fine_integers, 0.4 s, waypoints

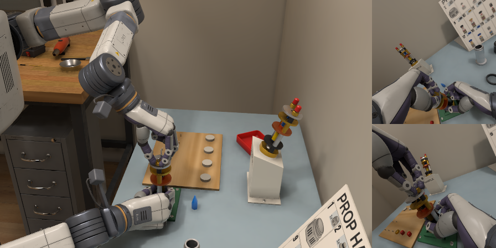R 539 -107 864, 5 93 -36, 99 -1 12, 7, tips 22 31 124, 17 63 125, 6 43 72, -10 40 64, -21 39 58. L 538 -119 965, 2 0 -100, -100 -8 -2, 5, tips 14 -37 125, 24 -57 125, 6 -57 125, -10 -43 56, -22 -42 51. Base. Camera 677 -841 1475, -9 86 -50, 99 11 1
53875,-10665,86414,-14442,-15528,-11245,718,2206,3115,12363,1692,6325,12500,581,4339,7214,-1014,4004,6448,-2114,3889,5815,53757,-11911,96452,-22931,21239,-303,522,1436,-3657,12452,2391,-5676,12510,615,-5682,12536,-984,-4266,5555,-2197,-4168,5059,0,0,0

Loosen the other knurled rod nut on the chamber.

53853,-10637,85091,-14577,-15555,-10959,830,1482,2960,12393,1498,6338,12510,624,4339,7186,-1025,4020,6426,-2099,3933,5764,53956,-12060,96240,-28109,13635,-104,0,1638,-4995,12027,2250,-5110,12315,594,-5141,12314,-1013,-4210,5601,-2127,-4088,5142,-4,-1,-1
